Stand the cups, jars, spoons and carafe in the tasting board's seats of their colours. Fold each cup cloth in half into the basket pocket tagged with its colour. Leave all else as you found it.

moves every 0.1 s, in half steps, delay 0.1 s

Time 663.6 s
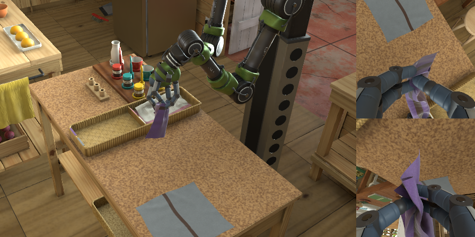C538 R490749586498578437599512511000t500494641i512505644m488507644e548736696 L497724557495595471400496503000t500504642i512493644m488493645e570733602

R501472512534496497500 L503520488526488504500
R501472512534498497500 L503520488530488507500
R501472510536498497500 L505522488534490507500
R501472510538498497500 L505524490537490507500
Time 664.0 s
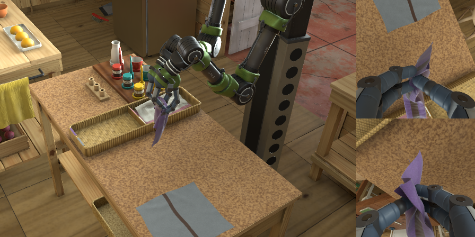C538 R490745589501588453598507516000t500494641i512505643m488506644e544732688 L497727555496599484400495495000t500504642i512493644m488493645e570733599

R503470510538498499500 L505524490539492508500
R503468508538498499500 L505524492539492508500
R503468508538498501500 L507524493540494506500
R506468505538498501500 L506526497540494506500
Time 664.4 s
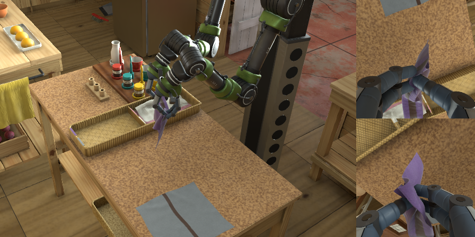C538 R490741591503596472598503518000t500494641i512505643m488506644e540727679 L498732553492600505401493489000t500504642i512493644m488493645e571732595

R506468505536500503500 L506526497538496505500
R506468503534502505500 L504526500538498505500
R506468501534502507500 L504528502536498503500
R506468499534502507500 L503530508534498503500
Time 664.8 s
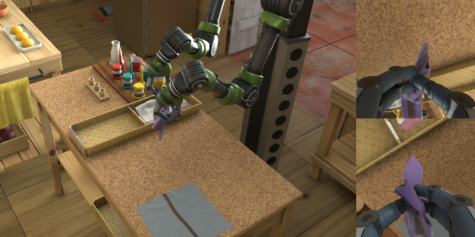C538 R491737591502600492598500519000t500494641i512505643m488506644e538721670 L498736553490596526401493485000t500504642i512493644m488493645e573732591

R508466499532502507500 L501532512534500503500
R508466497532502507500 L501532514534500503500
R510466497532500507500 L500532518534500503500
R510466495530500505500 L502530518532500503500
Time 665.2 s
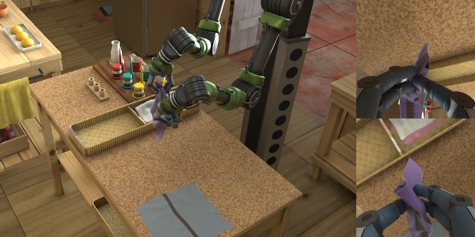C538 R492732591498600510598500518000t500494641i512505643m488506644e538714661 L498741554489589544401495484000t500504642i512493644m488493645e574732590

R511468493530500505500 L502528520530500503500
R509470493528502504500 L502526520528500503500
R509472493526502506500 L502526522528500503500
R509474491524500506500 L502526522526500504500
